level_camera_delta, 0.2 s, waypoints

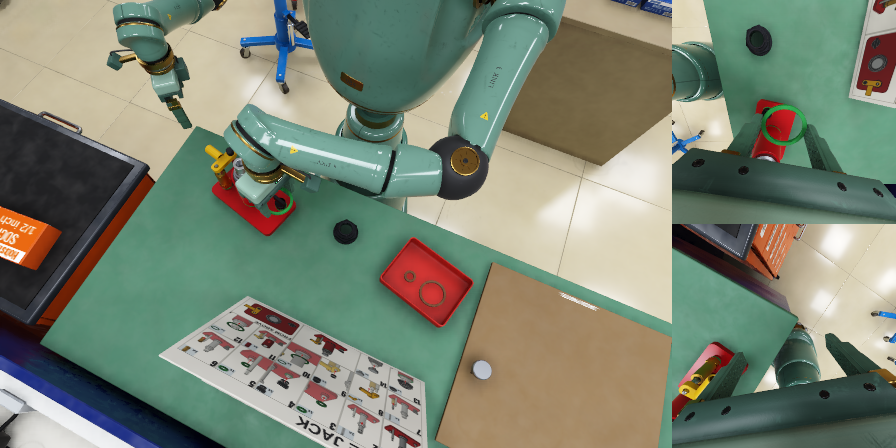R -355 721 588, 0 100 0, -30 0 96, 110. L -110 671 319, 0 100 0, -63 0 -78, 59. Base. Camera 853, 1 93 37, 100 -1 0

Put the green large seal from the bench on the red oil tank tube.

R501500500500500500500 L470490520500500500495 B500500500
